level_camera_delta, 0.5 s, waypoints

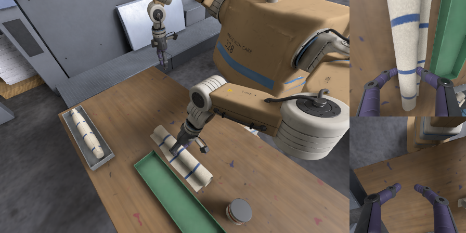R -85 454 717, 0 100 0, 39 0 -92, 28, tips 0 -23 146, 0 22 146. L -12 566 295, -30 95 -3, -73 -25 -64, 38, tips 0 26 146, 0 -28 146. Base. Camera 596, -4 77 63, 100 6 0

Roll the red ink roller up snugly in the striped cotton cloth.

R500500500500500500499t500500499i500500500 L514497511500500500485t500476490i500534486 B500500500
